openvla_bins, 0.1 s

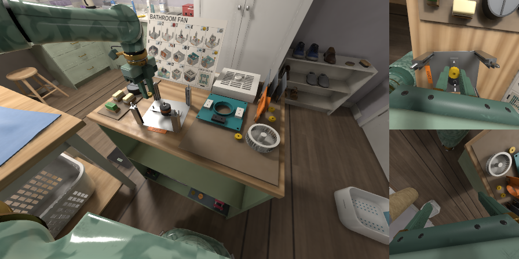R 423 -9 199, 0 63 78, -72 -54 44, 110. L -181 -143 509, 0 63 78, 49 -68 55, 24. Base. Head 14 51. Camera 1263, 0 -63 -78

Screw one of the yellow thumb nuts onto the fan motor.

128 128 128 128 128 128 255 128 130 131 127 128 128 41 128 128 128 128 128
